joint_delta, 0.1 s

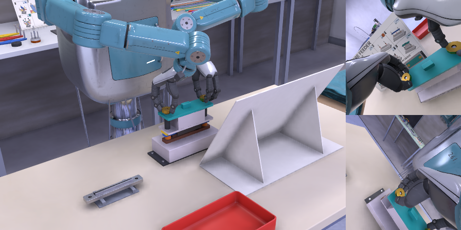R joints 93 7 -104 67 119 -105 -138, 416 -74 163, 0 1 -100, -95 -31 0, 23, tips 14 26 124, 24 64 125, 6 63 125. L joints 94 25 -105 124 46 -90 111, 418 67 162, -1 0 -100, -99 -12 1, 22, tips 16 -27 125, 25 -63 126, 6 -64 125. Torso joints 380. Base. Camera 1396 -706 713, -75 50 -44, 57 82 -3

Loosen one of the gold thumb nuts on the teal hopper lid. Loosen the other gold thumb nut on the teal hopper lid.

R503489496504483488468485t500515496i499493498m500492497 L499482501488512466545485t502483496i497509497m499506498 B500500500
